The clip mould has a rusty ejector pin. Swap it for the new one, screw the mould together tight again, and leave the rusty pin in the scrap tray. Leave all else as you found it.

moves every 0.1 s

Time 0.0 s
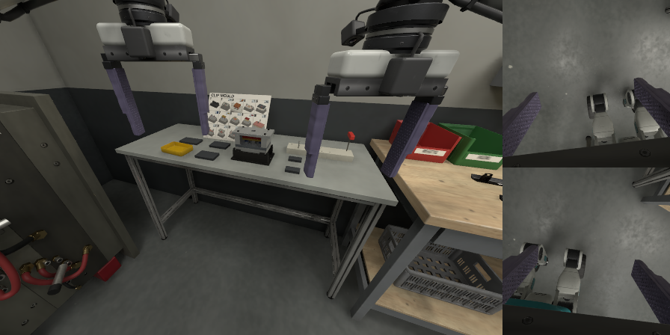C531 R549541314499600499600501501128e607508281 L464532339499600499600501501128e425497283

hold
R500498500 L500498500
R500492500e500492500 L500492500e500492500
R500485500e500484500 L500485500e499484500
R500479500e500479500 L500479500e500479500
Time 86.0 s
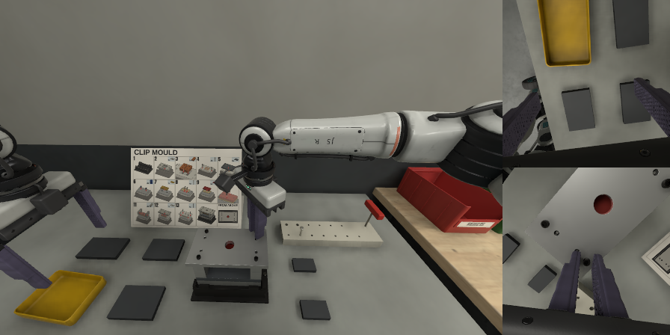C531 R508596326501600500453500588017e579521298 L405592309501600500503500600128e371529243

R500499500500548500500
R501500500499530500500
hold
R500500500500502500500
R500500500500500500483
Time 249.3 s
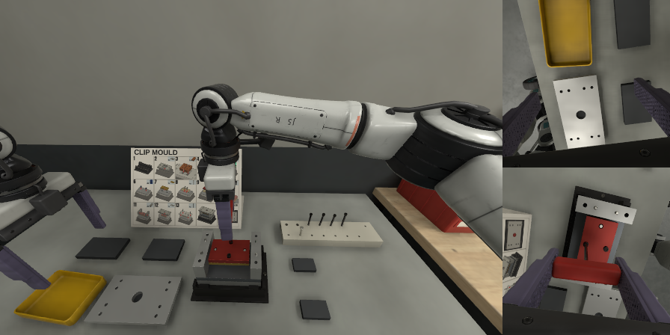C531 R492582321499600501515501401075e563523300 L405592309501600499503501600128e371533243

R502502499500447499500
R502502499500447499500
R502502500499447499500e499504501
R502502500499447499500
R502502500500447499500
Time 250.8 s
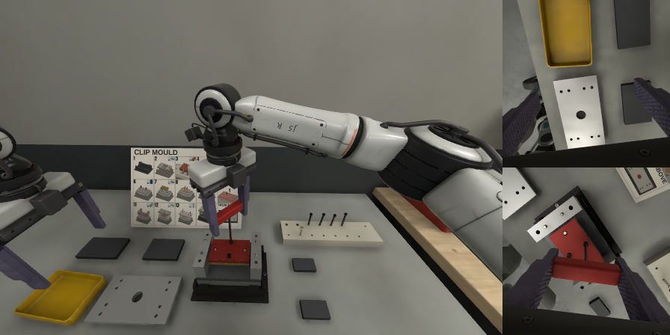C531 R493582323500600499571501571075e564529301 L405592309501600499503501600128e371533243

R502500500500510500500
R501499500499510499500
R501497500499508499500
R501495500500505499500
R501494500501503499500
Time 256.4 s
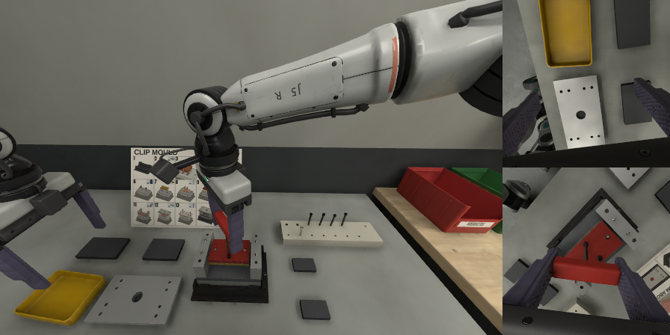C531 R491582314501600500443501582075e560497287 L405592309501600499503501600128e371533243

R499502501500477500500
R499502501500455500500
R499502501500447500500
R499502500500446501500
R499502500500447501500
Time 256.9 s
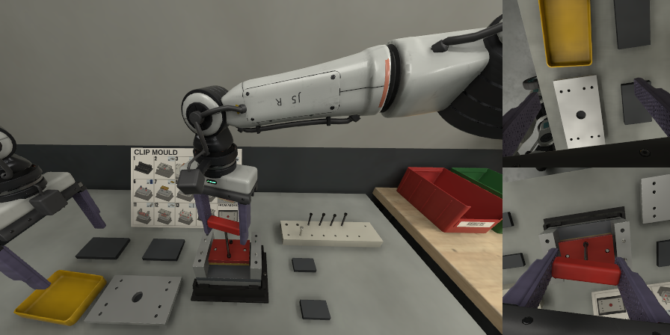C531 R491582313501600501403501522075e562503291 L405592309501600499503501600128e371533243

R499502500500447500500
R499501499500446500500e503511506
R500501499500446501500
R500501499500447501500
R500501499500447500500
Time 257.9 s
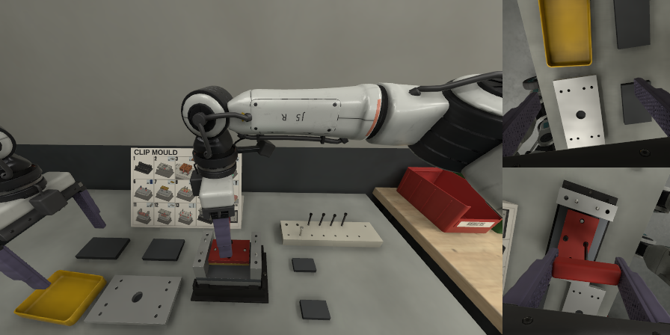C531 R492582311499600501523501403075e565516297 L405592309501600499503501600128e371533243

R501501499500447500500
R501501500499447499500
R501501501499448499500
R501501501500448500500
R502501501500447500500e501507502
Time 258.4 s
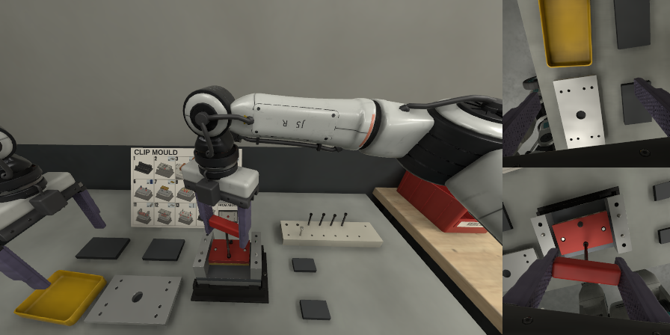C531 R493582312499600500595501468075e566521299 L405592309501600499503501600128e371533243

R502501501500447500500
R501501501500447500500
R501501501500447499500
R500501501500451499500
R500501501500470500500
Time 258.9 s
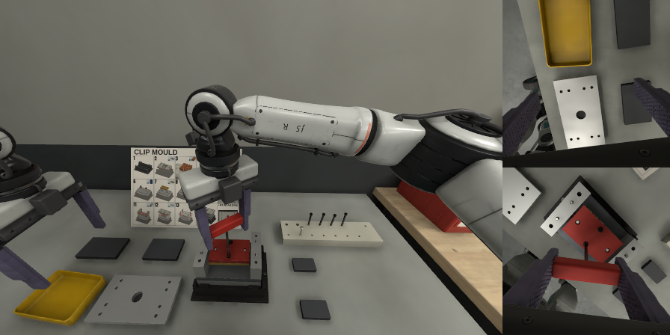C531 R493582313500600499578501562075e566525300 L405592309501600499503501600128e371533243

R501501500500490500500
hold
R500501500
hold
R500501500500505500500
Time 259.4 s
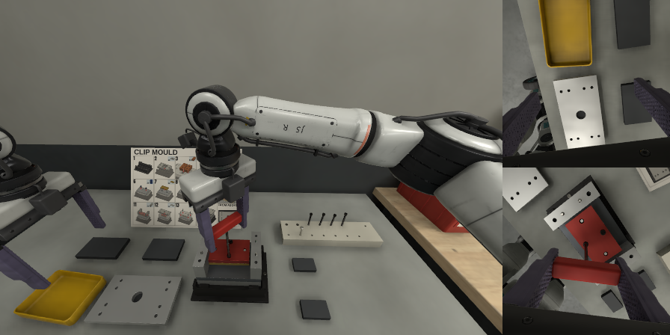C531 R493582313500600499572501569075e566526300 L405592309501600499503501600128e371533243

R501500500500509500500
R501499500500510500500
R500497500500508499500
R500495500500505499500
R501494500500503500500
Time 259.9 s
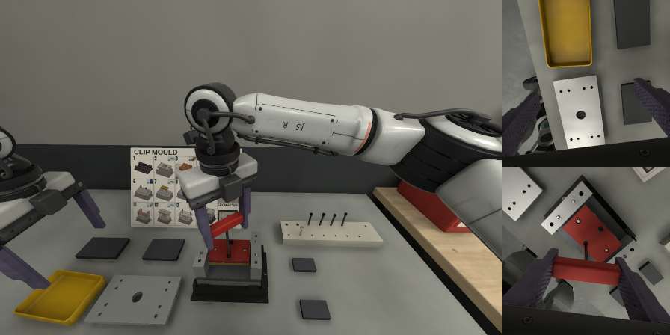C531 R493581313500600499581501558075e566525300 L405592309501600499503501600128e371532243

R500493500
R500491501500501500500
R503484502500502500500
R510479504500505500500
R527485510500514500500e523490496
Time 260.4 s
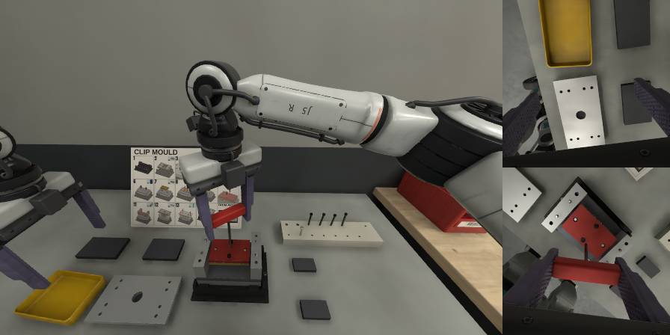C531 R495573314500600499584501554075e567521299 L405592309501600499503501600128e371532243

R543496516500523500500e537495496
R550504517500527500500
R550507517500527499500
R550508517499526499500
R550509516499527500500
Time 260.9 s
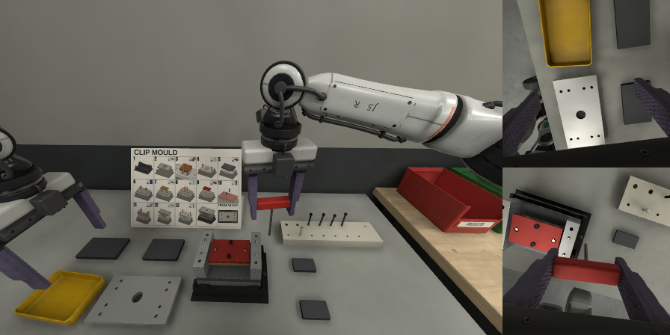C531 R521575323499600499600501508075e590522296 L405592309501600499503501600128e371533243

R551511516500527500500
R551510517500526499500
R550509519500526499500
R549508520500527499500e526504485
R549507519500527500500e523502485
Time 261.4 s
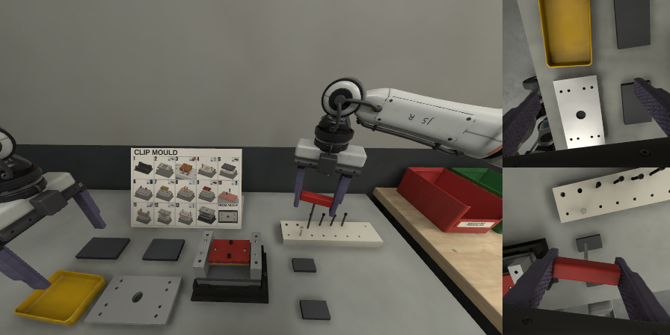C531 R550580332499600499591501458075e608527288 L405592309501600499503501600128e371533243

R549507518500527500500
R549508518500527499500
R549510518500526499500
R550510517501526499500
R550509517501527499500
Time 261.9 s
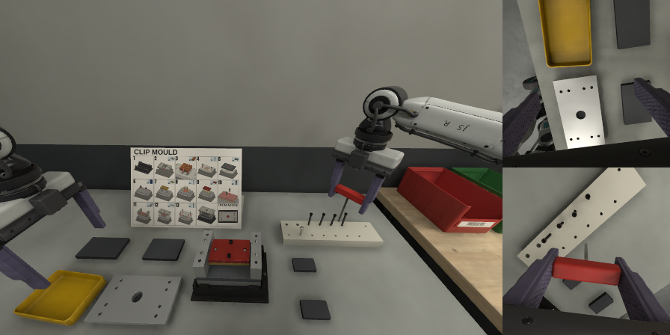C531 R574584341498600499562500421075e618530281 L405592309501600499503501600128e371533243

R550509517500527500500
R549509518500526500500
R549509519501526499500
R546511518501525499500
R535518515501520499500
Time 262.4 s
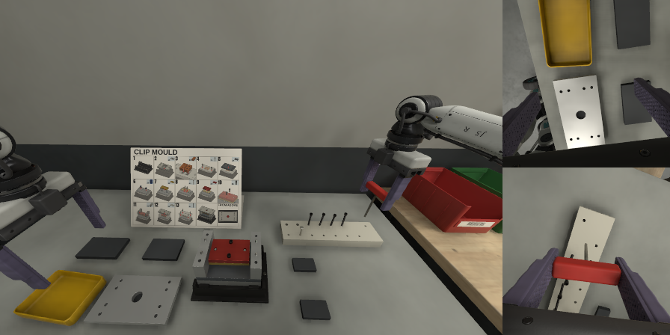C531 R601590350498600500515500401075e620533279 L405592309501600499503501600128e371533243

R523525511500512499500
R512524506500505499500e499506501
R504519502
R500510500
hold
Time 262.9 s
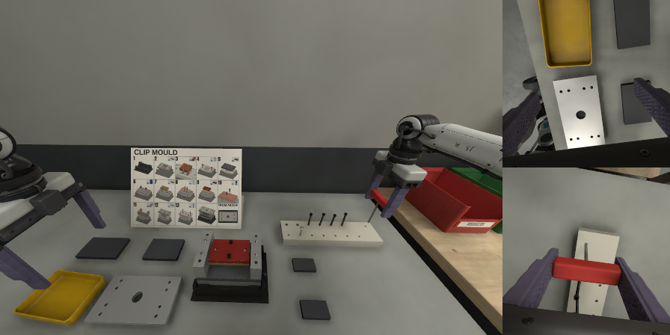C531 R610601354499600500499500400075e620537280 L405592309501600499503501600128e371533243

R500500500
hold
hold
R497504499
R496508498
R498509499
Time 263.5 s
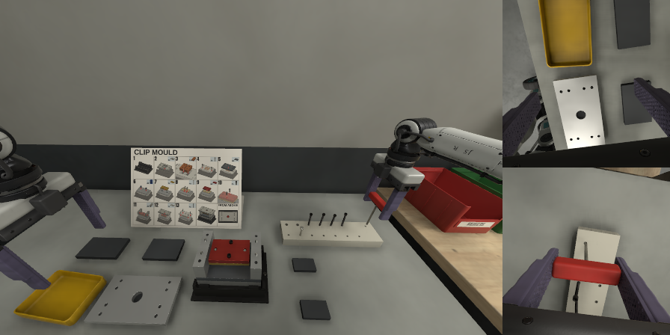C531 R609604353499600500499500400075e620537280 L405592309501600499503501600128e371533243

R500507500
R500505500
R499504500
R499503500
R499502499
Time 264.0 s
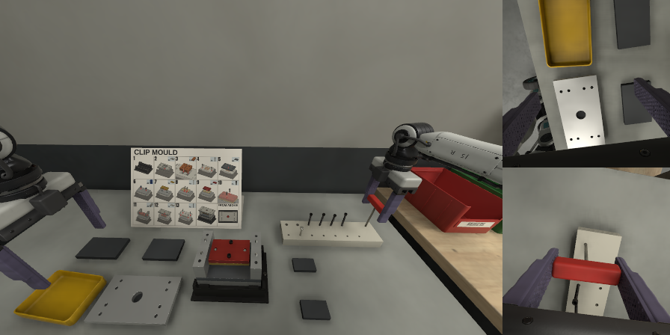C531 R609606353499600500499500400075e620539280 L405592309501600499503501600128e371533243

R499503499
R500504500
R500503500
hold
hold
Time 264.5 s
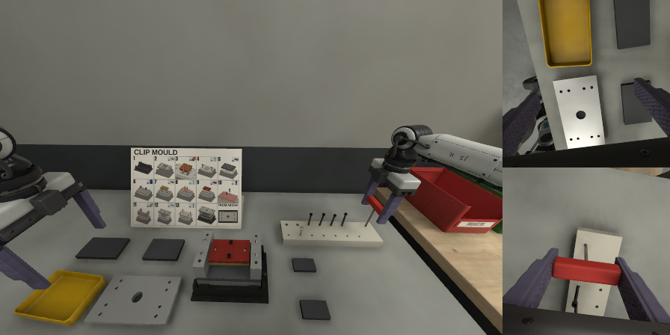C531 R609608353499600501499501400075e620539280 L405592309501600499503501600128e371533243

R499506500
R499512500
R499513500
R499510500500500501522
R499506500
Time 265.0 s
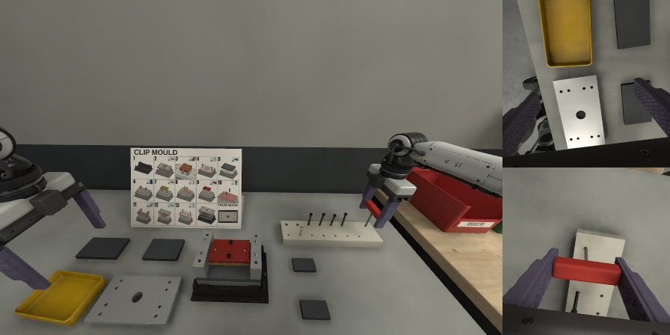C531 R609613353499600501499501400075e620541280 L405592309501600499503501600128e371533243

hold
R500501500
hold
hold
hold
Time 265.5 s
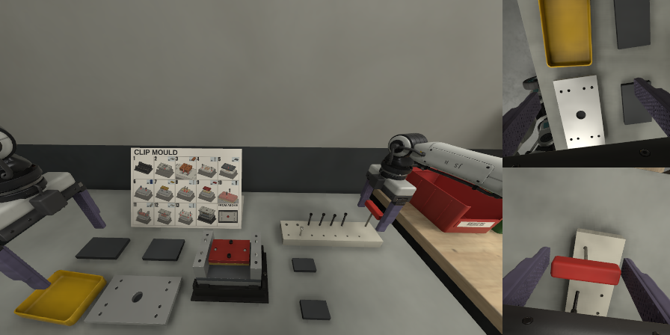C531 R609613353499600501499501400097e620542280 L405592309501600499503501600128e371533243

hold
hold
hold
hold
R500490500 L512499502500510500460
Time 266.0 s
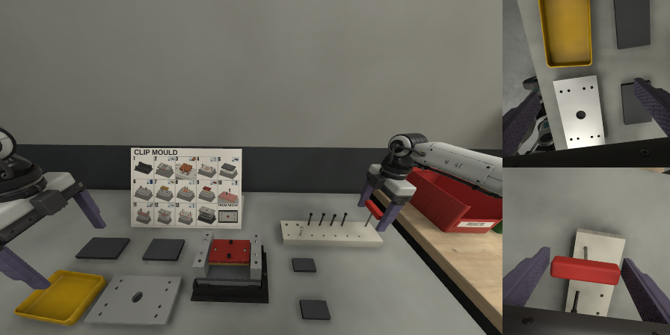C531 R609613353499600500499500400097e620541280 L406592309501600499504501600128e371533243

R500479500 L526498504500521500460
R501473500 L539498506500530500460
R501473499 L548498508500537500460
R501478499 L550497508500540500460
R500485500 L550498506500540500460
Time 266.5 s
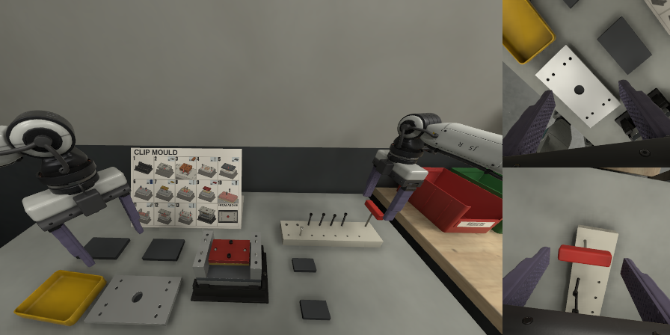C531 R609600353499600501499501400097e620537280 L427591313500600499558501581088e377526257

R500492500 L549498507500539499460e523486532
L549498509500539499460e526485532
R500500500 L550498509500539499474
L551499507500540499500
L549499508500540499500
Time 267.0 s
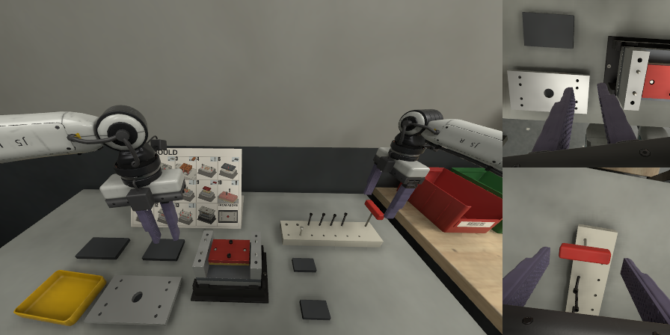C531 R609598353499600501499501400097e620536280 L458590318499600499599501510022e392520276

L549499509500539499500
L549499508500539500500e538497527
L549499508501540500500e539497524
L549499508501540499500e539501522
L544503507500538499500e536505519
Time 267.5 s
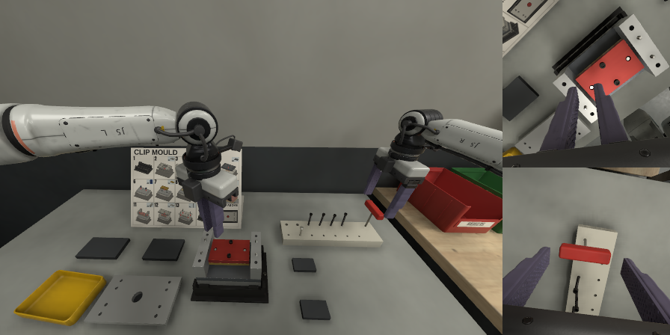C531 R609598353499600501499501400097e620536280 L486590322498600499579501439022e414519291

L531514505500526499500
L517524503501513499500
L506523501501505499500
L501517500
L500509500
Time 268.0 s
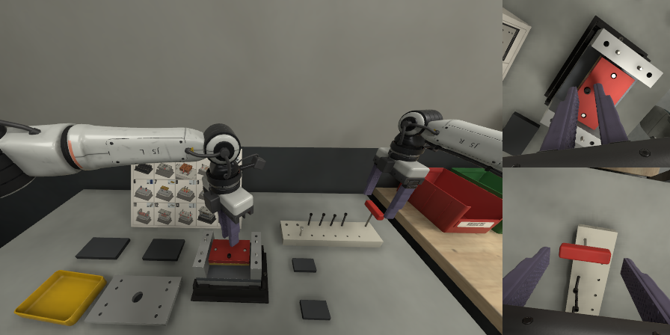C531 R609598353499600501499501400097e620536280 L493600323499600500566501425022e422525296

L500503500500500500500
hold
hold
L500504499
L501508499500500500478
L501507499
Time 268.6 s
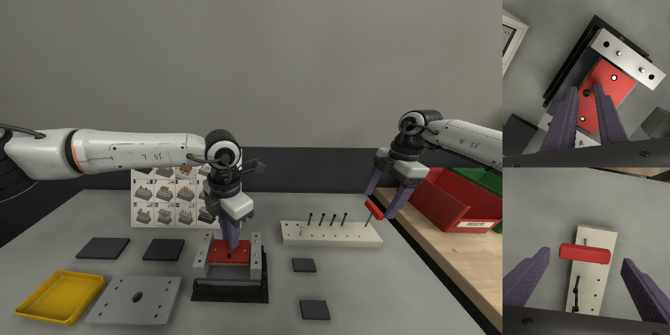C531 R609598353499600501499501400097e620536280 L493602323499600500566501425022e422526296

hold
hold
hold
hold
L500500500500496500500
L500500500500478500500
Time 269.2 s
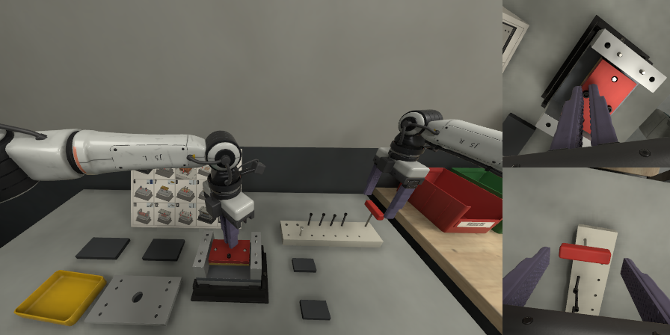C531 R609598353499600501499501400097e620536280 L493602323499600500571501430009e422527296

L500500499500458500500e501492498
L500500499500450500500
L500500499500448500500
L500500499500448500500
L501500499500448500500e504492499
